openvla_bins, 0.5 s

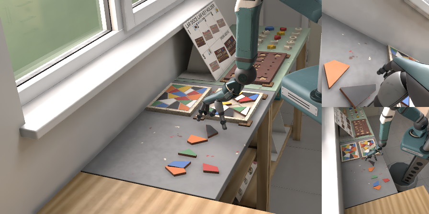R 188 58 1744, -5 95 31, -75 -24 61, 72, tips 15 -12 123, 15 105 124, 6 44 75. Base. Camera 866, -8 -89 -44

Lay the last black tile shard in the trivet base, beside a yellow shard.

127 130 126 149 98 95 115 128 140 129 129 105 115 128 128 128 128 128 128
